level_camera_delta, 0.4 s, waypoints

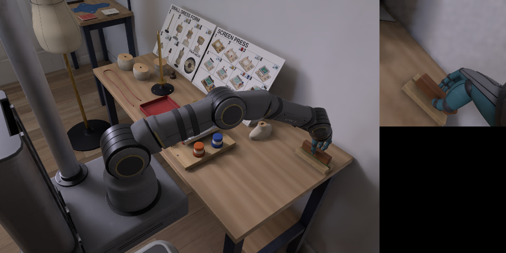R 449 703 711, 0 100 0, 83 0 56, 25, tips 13 21 104, 18 59 105, 3 59 105. Base. Camera 762, 0 64 77, 100 0 0

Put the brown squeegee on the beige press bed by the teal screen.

R499503500500500500489t500505500i500493500m500492500 B500500500
